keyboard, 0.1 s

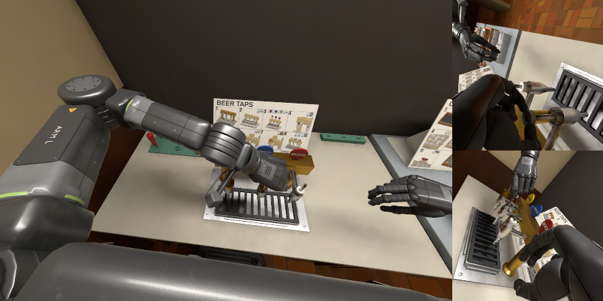R 411 409 130, -36 91 18, -82 -40 41, 26, tips 15 26 124, 24 67 126, 7 68 126, -10 40 66, -21 39 60. L 118 404 199, 19 89 41, -89 -2 45, 10, tips 17 -29 107, 18 -63 108, 6 -44 68, -10 -42 60, -21 -41 54. Base. Head 7 52. Camera 631, 0 80 61, 100 0 0

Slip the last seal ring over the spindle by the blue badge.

L> f1 x2
